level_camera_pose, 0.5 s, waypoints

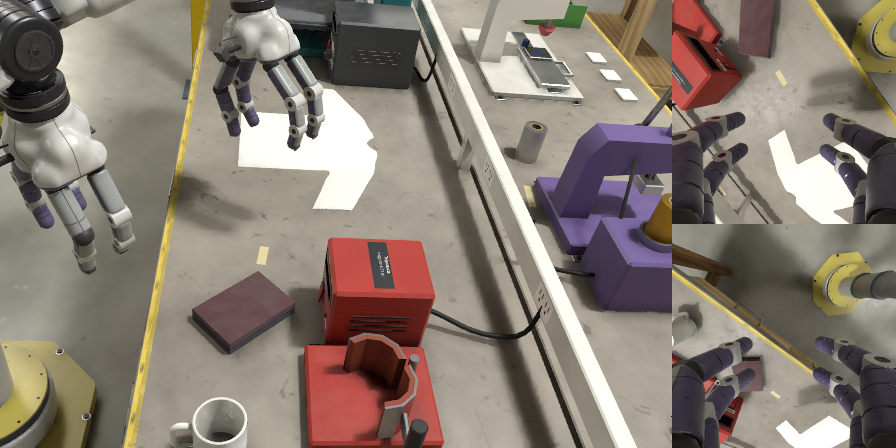R -324 732 802, 9 99 9, -71 0 71, 103, tips 30 -65 235, 29 64 235, -29 65 235, -29 -64 234. L -45 725 1147, 21 96 -16, -79 26 55, 129, tips 30 77 235, 29 -77 235, -29 -77 235, -29 78 235. Camera 1842, 8 64 76, 99 -12 0
R419683451509599509429500571103t500500500i500500500m500500500r500500500 L489681537521596484421526555129t500500500i500500500m500500500r500500500

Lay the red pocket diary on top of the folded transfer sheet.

R419683450508599508429500571103r500499501 L489681538521597485421526555129i500499500m500499500
